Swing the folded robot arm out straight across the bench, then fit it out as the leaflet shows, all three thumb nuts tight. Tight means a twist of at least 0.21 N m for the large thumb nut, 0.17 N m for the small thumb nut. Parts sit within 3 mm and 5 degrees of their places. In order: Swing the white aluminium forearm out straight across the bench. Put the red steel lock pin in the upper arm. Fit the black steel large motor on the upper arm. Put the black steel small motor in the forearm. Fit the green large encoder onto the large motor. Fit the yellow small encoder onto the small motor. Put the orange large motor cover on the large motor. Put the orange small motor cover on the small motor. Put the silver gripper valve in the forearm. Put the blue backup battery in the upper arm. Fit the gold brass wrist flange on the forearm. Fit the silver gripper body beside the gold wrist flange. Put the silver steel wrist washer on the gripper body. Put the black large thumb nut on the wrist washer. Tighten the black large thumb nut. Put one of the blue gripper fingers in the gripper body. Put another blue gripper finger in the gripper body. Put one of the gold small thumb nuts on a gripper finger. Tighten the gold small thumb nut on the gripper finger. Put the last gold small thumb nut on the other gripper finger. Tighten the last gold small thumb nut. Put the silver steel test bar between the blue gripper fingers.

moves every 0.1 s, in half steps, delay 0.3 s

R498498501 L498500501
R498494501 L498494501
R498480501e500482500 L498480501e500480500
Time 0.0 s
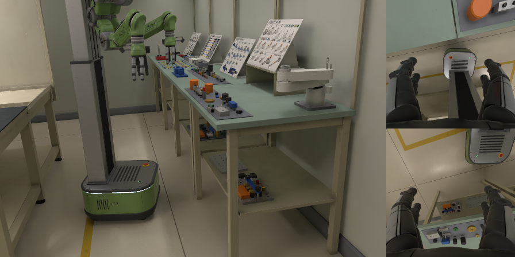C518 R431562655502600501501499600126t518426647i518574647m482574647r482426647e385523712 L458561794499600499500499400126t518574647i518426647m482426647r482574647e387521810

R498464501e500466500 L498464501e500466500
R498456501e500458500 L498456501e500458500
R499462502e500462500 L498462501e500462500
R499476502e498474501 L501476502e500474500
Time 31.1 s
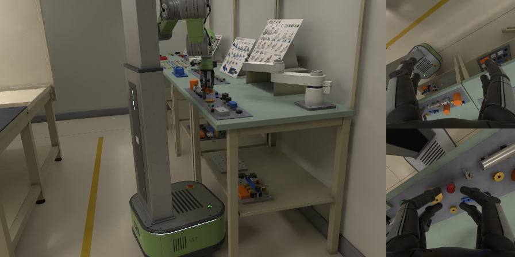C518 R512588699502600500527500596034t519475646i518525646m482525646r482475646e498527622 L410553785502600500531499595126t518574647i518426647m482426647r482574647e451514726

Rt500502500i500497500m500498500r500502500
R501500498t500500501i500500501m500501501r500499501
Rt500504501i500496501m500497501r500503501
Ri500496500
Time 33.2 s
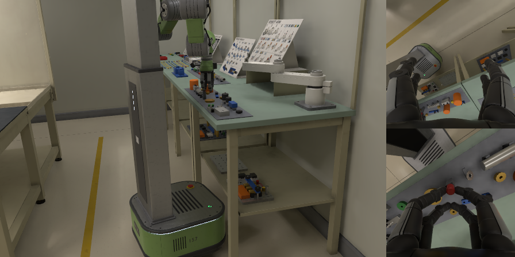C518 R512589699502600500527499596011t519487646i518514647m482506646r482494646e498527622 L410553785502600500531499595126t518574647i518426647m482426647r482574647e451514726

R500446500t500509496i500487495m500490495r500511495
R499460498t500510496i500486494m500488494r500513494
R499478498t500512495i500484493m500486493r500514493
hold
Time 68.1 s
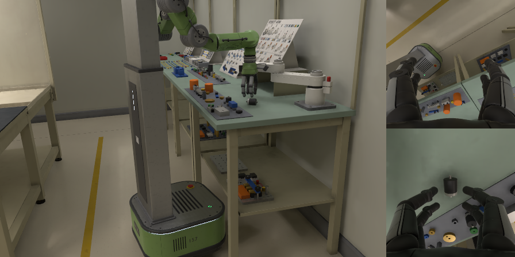C518 R558590661498600499462499407047t519468647i518531646m482532646r482468647e495519622 L410553785502600500531499595126t518574647i518426647m482426647r482574647e451515726

R500528500
R499522498
R499512498
R499504498
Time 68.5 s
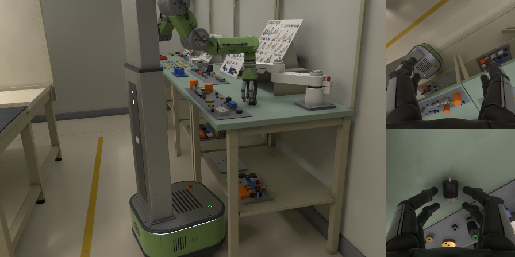C518 R558598661498600499463498407047t519468647i518531646m482532646r482468647e495521622 L410553785502600500531499595126t518574647i518426647m482426647r482574647e451516726

hold
hold
Rt500507500i500495500m500495500r500506500
Rt500512500i500489500m500489500r500511500
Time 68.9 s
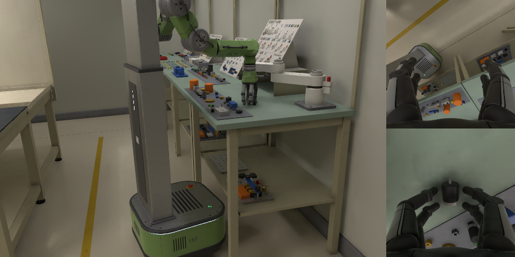C518 R558600660498600499463499407047t519468647i518531646m482532646r482468647e495522622 L410553785502600500531499595126t518574647i518426647m482426647r482574647e451516726

Rt500513499i500488500m500488500r500512500
Rt500513499i500488500m500488500r500512500
Rt500501500i500500499m500488500r500512500
Rt500507497i500488496m500493497r500508497
Rt500514494i500477491m500486493r500515492
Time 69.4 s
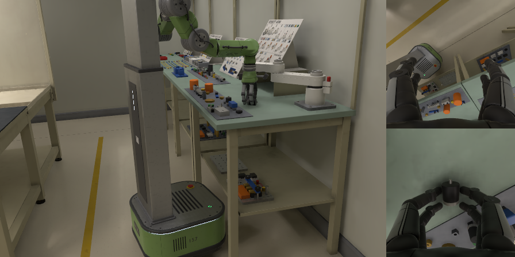C518 R558600660498600499463499407030t519478647i518524647m482522646r482478647e495522622 L410553785502600500531499595126t518574647i518426647m482426647r482574647e451516726

Rt500521491i500469487m500480489r500520488
Rm500484491r500516491
Rm500488494r500511495
Rt499518493i500474490m500493497r500506498
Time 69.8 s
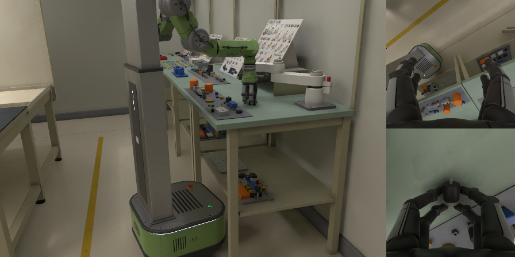C518 R558600660498600499463499407028t519479647i518523647m482510643r482491642e495522622 L410553785502600500531499595126t518574647i518426647m482426647r482574647e451516726

Rt499515494i500479492m500498499r500501500
Rr500502500
Rm500497499
Rm500496498r500503499
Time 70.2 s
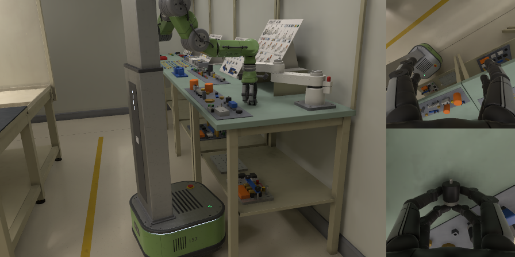C518 R558600660498600499463499407027t519480647i518523647m482509642r482493642e495522622 L410553785502600500531499595126t518574647i518426647m482426647r482574647e451516726

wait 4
R498486501
R494474502500504500500
R487472506502518499500t500516494i500477491m500495499
R478478510500534500500
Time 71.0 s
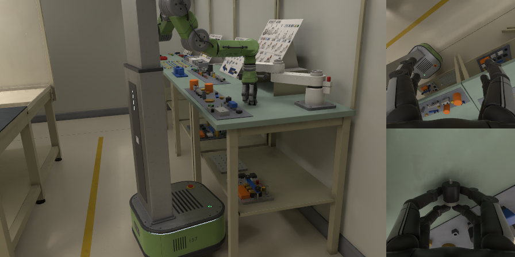C518 R558600660498600499463499407028t518479647i518523647m482510642r482492642e495522622 L410553785502600500531499595126t518574647i518426647m482426647r482574647e451516726

R475482513500544500500t500518492i500474489m500493497r500506497
R477486513500544500500t500520491i500471488m500490496r500509496
R480490512500536500500t500521490i500470486
R484494509500524500500t500521491
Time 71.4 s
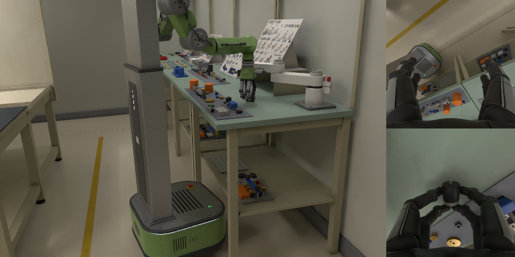C518 R555595663498600500448499415027t518479647i518523647m482509643r482493642e493521620 L410553785502600500531499595126t518574647i518426647m482426647r482574647e451516726

R489498505501512502500
R496498501i500471487
hold
hold
